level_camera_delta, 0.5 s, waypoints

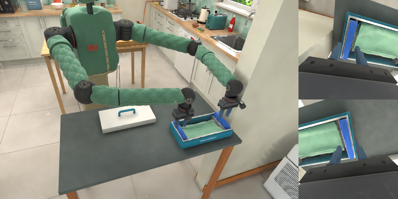R 215 770 774, 0 100 0, -94 0 -34, 42. L 496 769 870, 0 100 0, -94 0 -33, 42. Base. Camera 876, 3 61 79, 100 -4 0

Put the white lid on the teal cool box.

R436471528500466500500 L499474499 B500500500
